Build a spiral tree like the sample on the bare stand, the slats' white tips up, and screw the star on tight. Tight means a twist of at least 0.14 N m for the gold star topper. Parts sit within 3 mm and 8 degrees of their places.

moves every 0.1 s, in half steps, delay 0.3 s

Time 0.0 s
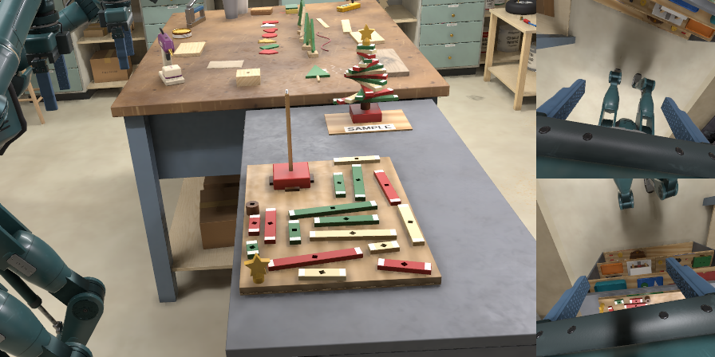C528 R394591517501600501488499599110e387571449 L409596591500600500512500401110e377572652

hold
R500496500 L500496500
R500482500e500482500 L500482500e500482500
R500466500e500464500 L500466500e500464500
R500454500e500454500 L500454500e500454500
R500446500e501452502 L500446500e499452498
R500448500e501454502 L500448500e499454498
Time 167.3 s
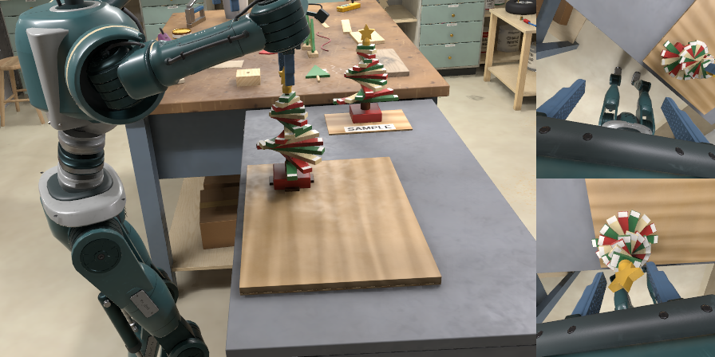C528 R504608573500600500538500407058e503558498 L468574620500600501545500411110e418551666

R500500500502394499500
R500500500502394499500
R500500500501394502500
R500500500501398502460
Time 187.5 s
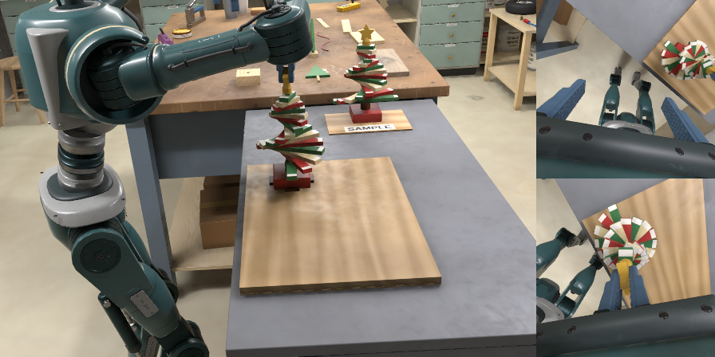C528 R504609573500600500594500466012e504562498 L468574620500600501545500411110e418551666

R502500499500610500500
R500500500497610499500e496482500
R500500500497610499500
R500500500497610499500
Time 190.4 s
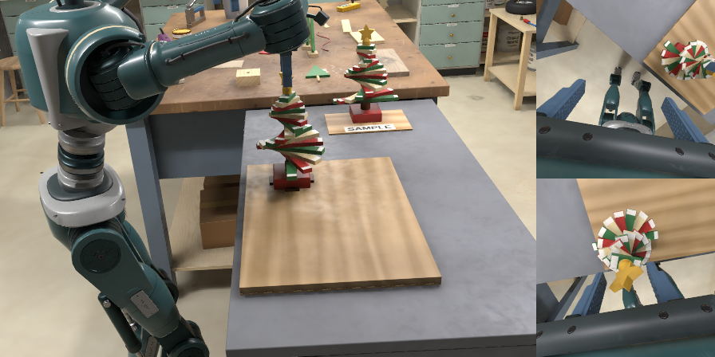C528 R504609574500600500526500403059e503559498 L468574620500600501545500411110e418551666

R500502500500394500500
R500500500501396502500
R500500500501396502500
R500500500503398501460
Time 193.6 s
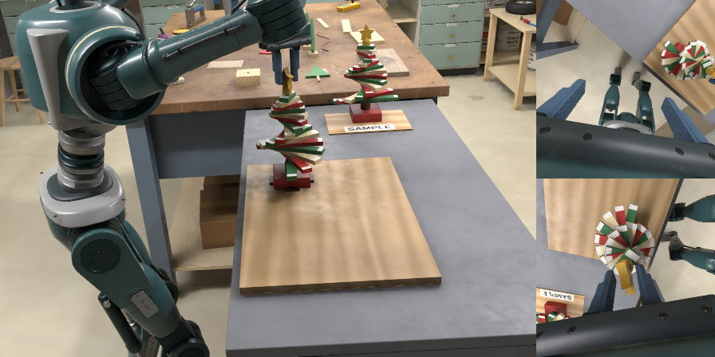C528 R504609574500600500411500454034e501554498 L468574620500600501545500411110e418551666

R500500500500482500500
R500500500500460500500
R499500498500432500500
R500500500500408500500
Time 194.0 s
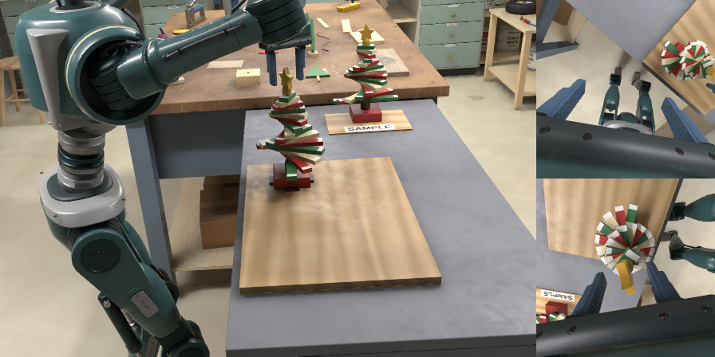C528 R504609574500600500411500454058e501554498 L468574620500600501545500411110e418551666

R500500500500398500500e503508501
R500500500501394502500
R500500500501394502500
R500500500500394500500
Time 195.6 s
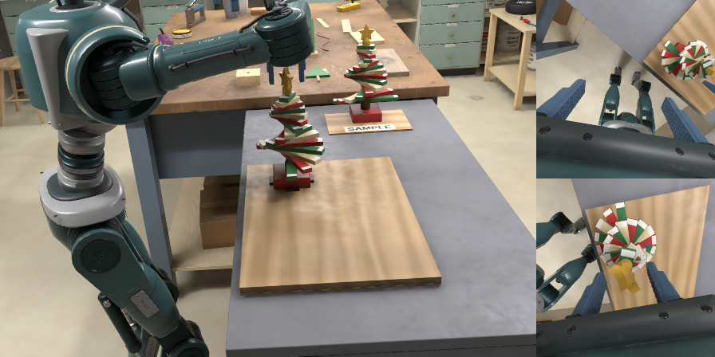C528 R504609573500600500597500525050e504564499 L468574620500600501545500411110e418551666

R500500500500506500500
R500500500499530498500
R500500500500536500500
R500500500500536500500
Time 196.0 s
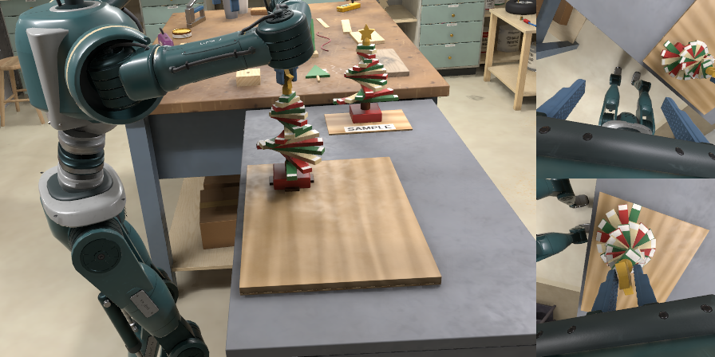C528 R504609573500600500585501552015e504565499 L468574620500600501545500411110e418551666

R500500500500548500500
R500500500500558500500e497488499
R500500500500556500500
R500500500500546500500
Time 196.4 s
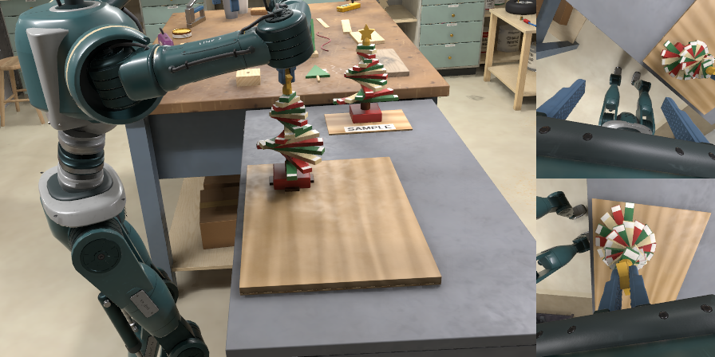C528 R504609573500600500595500531012e504565499 L468574620500600501545500411110e418551666

R501500502500536500500
R501500502500528500500
R500500500500518500500
hold
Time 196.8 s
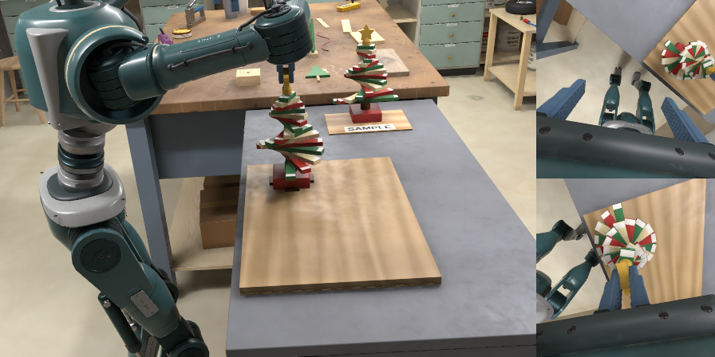C528 R504609573500600500600500491013e504563498 L468574620500600501545500411110e418551666

R502500499
hold
R502500499500506500518
hold
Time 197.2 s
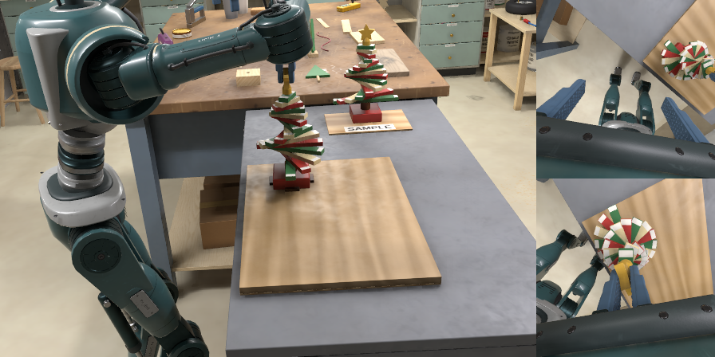C528 R504609574500600500599500483014e504563498 L468574620500600501545500411110e418551666

hold
hold
R498496501
R498476501
R501454497
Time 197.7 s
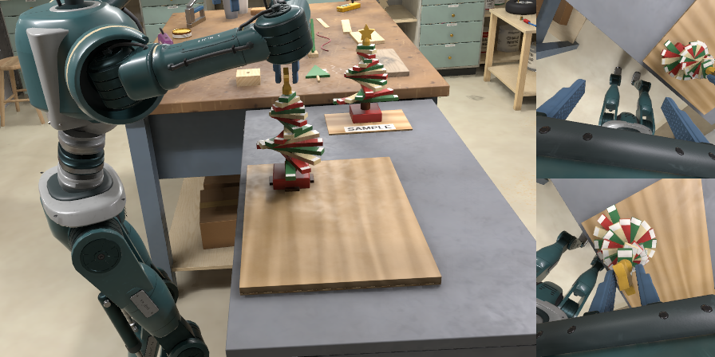C528 R504609573500600500598500481032e504563498 L469574620500600501545500411110e418551666

R508442484
R516444465
R530464440
R542486418
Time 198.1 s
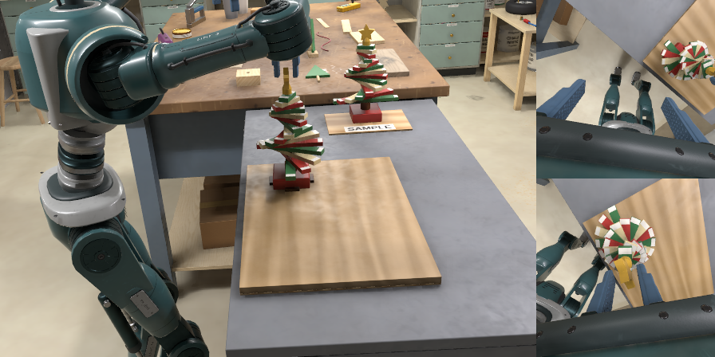C528 R504604573500600500598500481032e503561498 L469574620500600501545500411110e418551666

R547496408
R544498411
R533498428e482504445
R524498452
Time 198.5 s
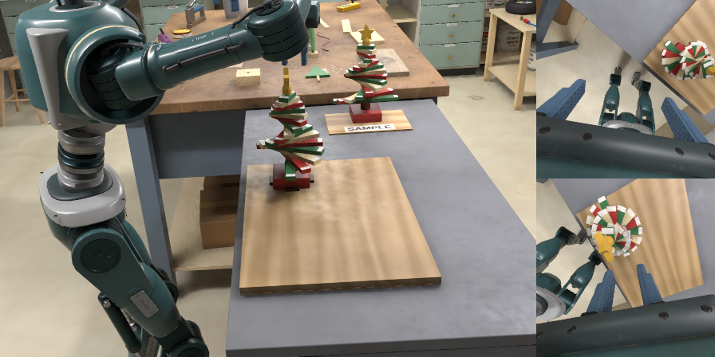C528 R512596559500600500598500480032e501560484 L468574620500600500545500411110e418551666

R514498475
hold
hold
hold
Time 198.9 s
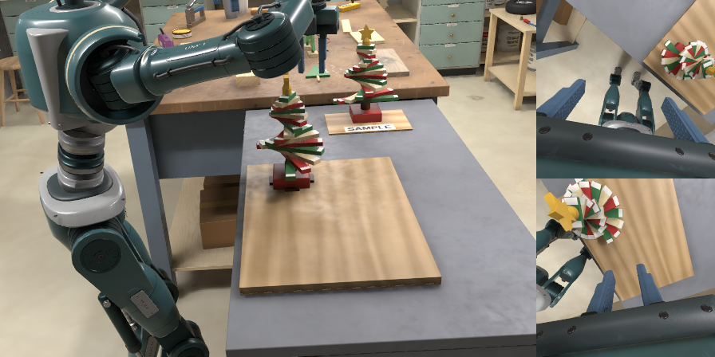C528 R519595545500600500598500481032e498561475 L468574620500600500545500411110e418551666

hold
hold
hold
hold
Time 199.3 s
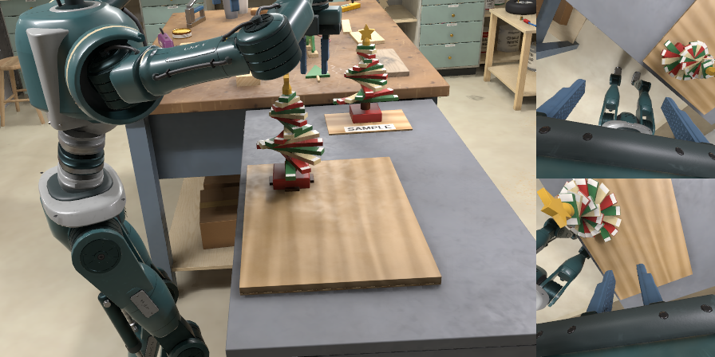C528 R519595545500600500598500481032e498561475 L468574620500600501545500411110e418551666

hold
hold
hold
hold
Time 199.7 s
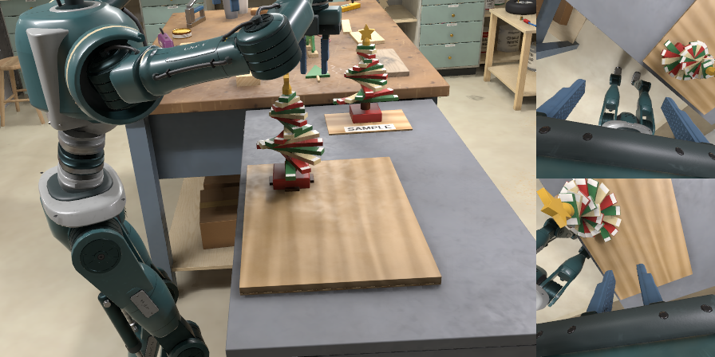C528 R519595545500600500598500481032e498561475 L468574620500600501545500411110e418551666

hold
hold
hold
hold
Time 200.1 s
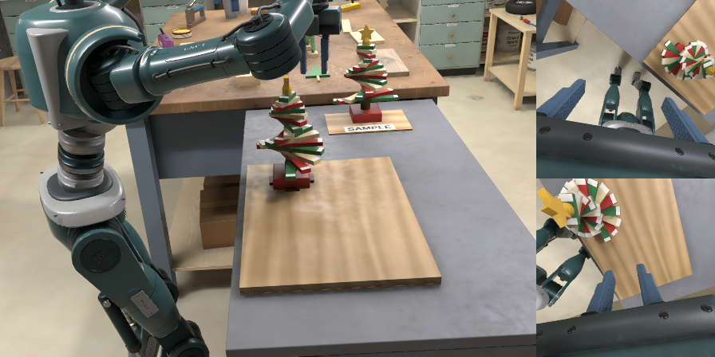C528 R519595545500600500598500481032e498561475 L468574620500600501545500411110e418551666

done
